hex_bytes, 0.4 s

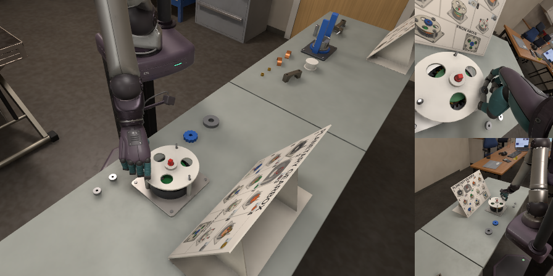R -129 655 508, 0 100 0, 24 0 -97, 7, tips 16 32 106, 19 65 109, 6 45 70, -10 42 63, -22 40 56. Base. Camera 1518, 5 71 70, 100 -7 0

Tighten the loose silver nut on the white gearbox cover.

800800800800800800DDD7F77938147E689782A800800800800800800800800800800800800
